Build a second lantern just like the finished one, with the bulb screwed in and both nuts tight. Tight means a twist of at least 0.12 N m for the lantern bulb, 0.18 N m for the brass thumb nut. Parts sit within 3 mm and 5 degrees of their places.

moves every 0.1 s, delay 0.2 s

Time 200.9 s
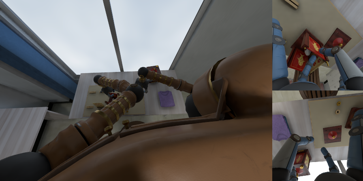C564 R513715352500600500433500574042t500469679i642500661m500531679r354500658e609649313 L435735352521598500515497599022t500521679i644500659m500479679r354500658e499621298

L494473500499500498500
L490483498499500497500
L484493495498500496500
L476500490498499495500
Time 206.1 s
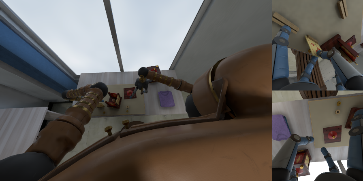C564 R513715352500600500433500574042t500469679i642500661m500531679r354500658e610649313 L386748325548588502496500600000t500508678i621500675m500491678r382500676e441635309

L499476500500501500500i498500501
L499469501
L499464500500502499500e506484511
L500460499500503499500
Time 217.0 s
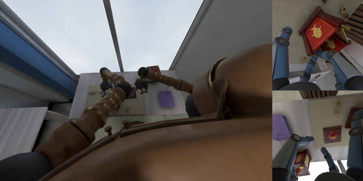C564 R513714352500600500433500574042t500469679i642500661m500531679r354500658e609649313 L421739346494588452598498483000t500508678i618500677m500491678r385500677e480627306

L500501499
L499501499
L499501498
L500499499
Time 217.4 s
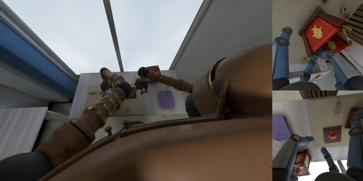C564 R513714352499600500433500574042t500469679i642500661m500531679r354500658e609649313 L421740346494588452598498483000t500508678i618500677m500491678r385500677e479627306

L500499498
hold
hold
hold
hold
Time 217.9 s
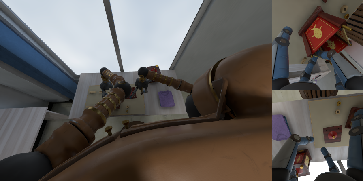C564 R513714352500600500433500574042t500469679i642500661m500531679r354500658e609649313 L421740346494588452598498483000t500508678i618500677m500491678r385500677e480627306

Ri503500497
Rt500492503i499500500m500508503r503500503
Rt500469508i490500507m500531507r513500510
Rt500440505i479500512m500558505r526500517
Rt500435499i479500512m500568498r531500518
Rt500454493i480500508m500552493r524500512
Rt500474493
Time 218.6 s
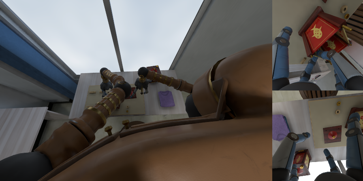C564 R513714352500600500433500574099t500439686i630500671m500558686r366500667e609649313 L421740346494588452598498483000t500508678i618500677m500491678r385500677e480627306

hold
hold
Rt500500499
R498500499t500511500i495500500m500495500r505500500 Lt500492496m501514492
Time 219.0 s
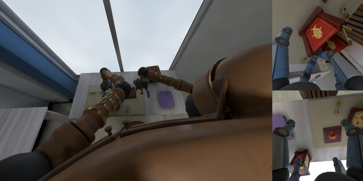C564 R513714352500600500433500574195t500389679i610500679m500609679r389500679e609649313 L421740346494588452598498483000t500508678i618500677m500491678r385500677e480627306

R495502501500502500500t500514500i489500500m500490500r511500500 Lt500499499m500502499
R493503502500503500500t500512500i488500500m500488500r511500500 Lt500501500m500499500
R493503502500503500500t500508500i488500500m500489500r511500500 Lt500501500m500499500
R494503502501504500500t500505500i488500500m500489500r511500500 L499498498t500502499m500498499
